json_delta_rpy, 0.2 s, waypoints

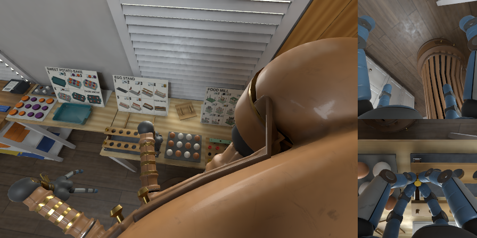R 424 -70 100, 0 0 -100, 100 6 0, 15, tips 0 -17 179, 17 -1 179, 0 18 178, -17 0 178. L 435 418 131, 0 0 -100, 86 -50 0, 195, tips 0 110 179, 110 0 179, 0 -110 179, -110 0 179. Base. Camera 89 -34 990, 42 -28 -86, -56 -83 0

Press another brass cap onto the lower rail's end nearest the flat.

{"right": {"position": {"x": -0.5, "y": 0.6, "z": -4.9}, "rotation": {"roll": 0.1, "pitch": -0.1, "yaw": -0.1}, "grip": 0.00, "thumb": {"thumb_x": 0.0, "thumb_y": 5.5, "thumb_z": -2.6}, "index": {"index_x": -9.4, "index_y": 1.0, "index_z": -4.6}, "middle": {"middle_x": 0.0, "middle_y": -10.2, "middle_z": -5.2}, "ring": {"ring_x": 8.2, "ring_y": 1.0, "ring_z": -4.2}}, "left": {"position": {"x": 0.2, "y": 0.2, "z": -0.2}}}
